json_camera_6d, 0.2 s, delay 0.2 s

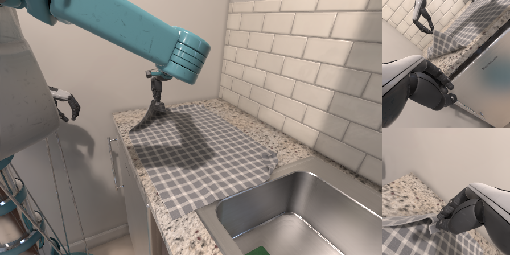R -143 -125 862, -11 83 55, -45 -54 71, 0, tips 15 37 125, 22 49 125, 6 49 126. L -469 -38 792, 12 85 52, -90 31 -30, 10, tips 15 -34 124, 21 -59 125, 4 -60 125. Camera 1324, 5 -89 -46
{"right": {"position": [-0.143, -0.125, 0.862], "rotation": [-0.885, 0.177, -0.431, -0.454, -0.536, 0.712], "gripper": 0.000, "thumb": [0.015, 0.037, 0.125], "index": [0.022, 0.049, 0.125], "middle": [0.006, 0.049, 0.126]}, "left": {"position": [-0.469, -0.038, 0.792], "rotation": [0.413, 0.430, -0.803, -0.903, 0.307, -0.300], "gripper": 0.010, "thumb": [0.015, -0.034, 0.124], "index": [0.021, -0.059, 0.125], "middle": [0.004, -0.060, 0.125]}}

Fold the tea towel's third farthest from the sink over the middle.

{"right": {"position": [-0.101, -0.088, 0.792], "rotation": [-0.951, 0.101, -0.293, -0.302, -0.522, 0.798], "gripper": 0.000, "thumb": [0.019, 0.072, 0.109], "index": [0.019, 0.031, 0.115], "middle": [0.005, 0.038, 0.119]}, "left": {"position": [-0.469, -0.038, 0.791], "rotation": [0.413, 0.431, -0.802, -0.903, 0.307, -0.300], "gripper": 0.010, "thumb": [0.015, -0.034, 0.124], "index": [0.021, -0.059, 0.125], "middle": [0.004, -0.060, 0.125]}}
